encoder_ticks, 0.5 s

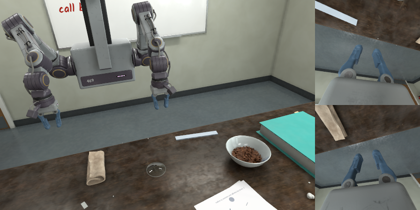R joints 152 18 20 108 35 -44 -15, 390 -231 183, 0 0 -100, 0 -100 0, 24. L joints 154 -6 -1 106 -8 -48 7, 400 199 184, 0 0 -100, 0 -100 0, 24. Torso joints 529. Base. Camera 1127 6 601, -85 21 -48, 27 96 -6
3779,2249,2271,3272,2446,1545,1872,24,3803,1984,2034,3254,1956,1502,2132,24,529,0,0,2048

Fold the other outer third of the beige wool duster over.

done
